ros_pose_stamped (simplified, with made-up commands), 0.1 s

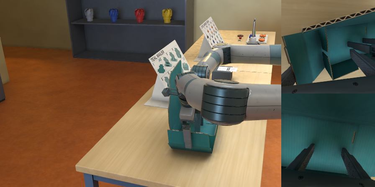R 531 -27 795, 0 0 -100, 4 -100 0, 80. L 526 156 875, 2 -37 -93, 5 -93 37, 128. Base. Camera 282 1271 1511, 35 -86 -38, -93 -35 -5
right_pose: {position: {x: 0.5311, y: -0.0270, z: 0.7949}, orientation: {x: 1.000, y: 0.022, z: 0.001, w: 0.000}}
right_gripper: {position: 0.0800}
left_pose: {position: {x: 0.5256, y: 0.1564, z: 0.8746}, orientation: {x: 0.982, y: 0.026, z: 0.004, w: 0.187}}
left_gripper: {position: 0.1280}
base: {forward: 0.0000, left: 0.0000, turn_left: 0.000}

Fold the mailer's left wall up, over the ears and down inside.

right_pose: {position: {x: 0.5308, y: -0.0274, z: 0.7881}, orientation: {x: 1.000, y: 0.022, z: 0.000, w: 0.001}}
right_gripper: {position: 0.0802}
left_pose: {position: {x: 0.5260, y: 0.1378, z: 0.8601}, orientation: {x: 0.978, y: 0.025, z: 0.004, w: 0.205}}
